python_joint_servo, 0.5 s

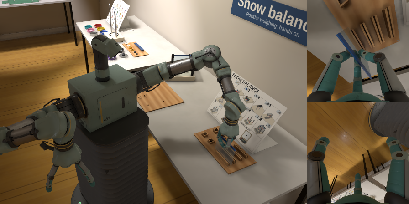R joints 125 68 -94 124 -112 134 100, 338 -329 273, 0 0 -100, 0 100 0, 142, tips 0 -82 147, 71 41 147, -71 41 147. L joints -51 133 27 96 -82 69 84, 494 386 102, 0 0 -100, 25 97 0, 0, tips 0 9 147, 7 -5 145, -6 -5 146. Torso joints 251. Base. Camera 981 -515 1029, -62 53 -58, 64 77 2
right.servo_j([2.187, 1.181, -1.646, 2.162, -1.955, 2.335, 1.748])
right.gripper.move(0.142)
right.move_thumb(0.000, -0.082, 0.147)
right.move_index(0.071, 0.041, 0.147)
right.move_middle(-0.071, 0.041, 0.147)
left.servo_j([-0.883, 2.329, 0.475, 1.674, -1.437, 1.198, 1.463])
left.gripper.move(0.000)
left.move_thumb(0.000, 0.009, 0.147)
left.move_index(0.007, -0.005, 0.145)
left.move_middle(-0.006, -0.005, 0.146)
torso.move(0.251)
base.move(0.000, 0.000, 0.000)

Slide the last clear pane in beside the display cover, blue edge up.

left.servo_j([-0.853, 2.334, 0.471, 1.672, -1.425, 1.228, 1.444])
left.move_thumb(0.000, -0.003, 0.140)
left.move_index(-0.002, 0.004, 0.138)
left.move_middle(0.004, 0.005, 0.138)
